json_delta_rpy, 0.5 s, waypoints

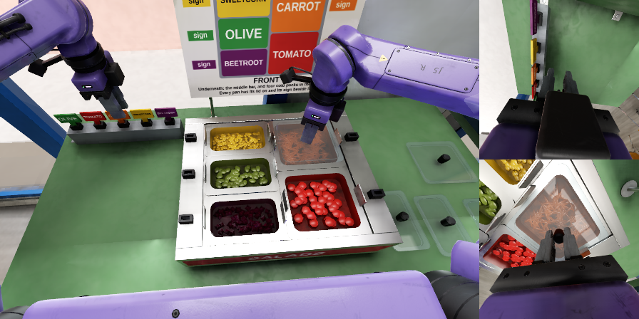R 455 -202 925, -1 0 -100, 87 -50 -1, 21. L 527 258 972, 1 0 -100, -100 0 -1, 21. Base. Head -4 58. Camera 119 -5 1362, 53 -4 -85, -7 -100 0

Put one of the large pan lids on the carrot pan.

{"right": {"position": {"x": -0.1, "y": -0.1, "z": -14.8}, "rotation": {"roll": 0.0, "pitch": -0.1, "yaw": 0.0}, "grip": 0.01}, "left": {"position": {"x": -0.2, "y": -0.1, "z": 0.1}}, "head": {"pan": 0.0, "tilt": -0.1}}
